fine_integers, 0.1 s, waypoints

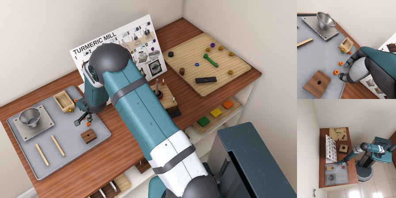R 284 -535 66, 0 0 -100, 36 -93 0, 13, tips 15 27 124, 15 66 126, 6 43 74. Base. Camera 205 178 1029, -16 -60 -78, -96 28 -1
28369,-53546,6634,-30847,-5732,-13,1271,1529,2703,12386,1532,6623,12563,642,4323,7422,0,0,0

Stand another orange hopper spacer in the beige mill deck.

28644,-53466,5371,-30822,-5838,30,1383,1542,2604,12395,1524,6588,12557,609,4333,7356,0,0,1
